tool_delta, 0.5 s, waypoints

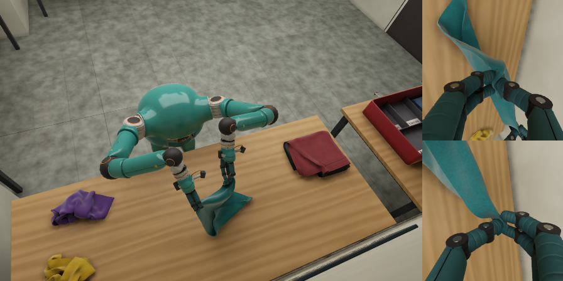R 31 1041 381, 42 79 -45, 20 -56 -80, 0, tips 0 6 141, 12 19 145, -12 20 146. L 161 1052 508, 11 82 -56, 32 -56 -76, 0, tips 0 13 146, 12 -3 147, -12 -3 146. Base. Camera 2130, 7 83 55, 100 -8 0

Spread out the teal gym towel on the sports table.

R509506426481493498500t500518486i500484494m500481492 L500541441481504526500t500485493i500513494m500510495 B500500500
